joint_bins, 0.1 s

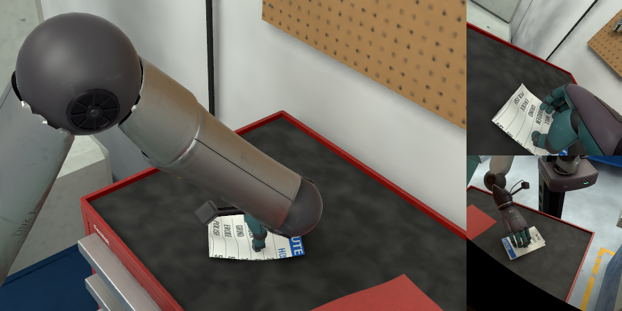R joints 73 36 16 103 58 45 -120, 414 -325 20, 18 5 -98, 95 25 19, 40, tips 15 18 124, 21 73 125, 4 73 125, -13 68 122, -28 71 110. Torso joints 719. Camera -316 -375 720, 79 9 -60, 13 -99 1

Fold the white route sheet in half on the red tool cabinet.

129 129 129 128 129 129 127 146 128 127 128 128 128 128 128 128 128 128 128 128 128 128 128 128
